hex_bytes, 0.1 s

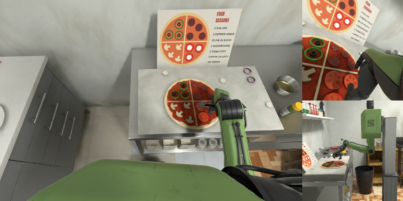R 284 625 313, 2 100 7, 39 -8 92, 28, tips 16 17 107, 16 76 108, 6 43 74, -10 40 66. Camera 1623, 0 88 47, 100 0 0

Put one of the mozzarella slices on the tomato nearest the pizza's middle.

7F089D80D81B7F984EB988098107FF800800800800800800800800800
